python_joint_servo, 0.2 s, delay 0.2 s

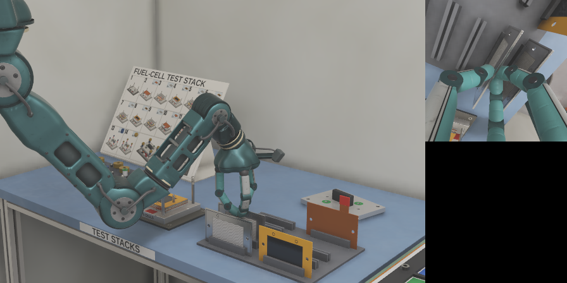R joints 9 31 107 14 -99 157, 557 -64 80, 3 -10 -99, -95 -32 0, 1, tips 0 -12 153, 6 3 152, -7 4 152. Torso joints 635. Base. Camera -216 -1256 641, 49 83 -27, 86 -51 0
arm.servo_j([0.158, 0.543, 1.863, 0.236, -1.735, 2.736])
arm.gripper.move(0.001)
arm.move_thumb(0.000, -0.012, 0.153)
arm.move_index(0.006, 0.003, 0.152)
arm.move_middle(-0.007, 0.004, 0.152)
torso.move(0.635)
base.move(0.000, 0.000, 0.000)

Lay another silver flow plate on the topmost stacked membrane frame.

arm.servo_j([0.153, 0.577, 1.914, 0.240, -1.795, 2.741])
arm.gripper.move(0.034)
arm.move_thumb(0.000, 0.017, 0.133)
arm.move_index(-0.026, -0.015, 0.121)
arm.move_middle(0.025, -0.014, 0.122)
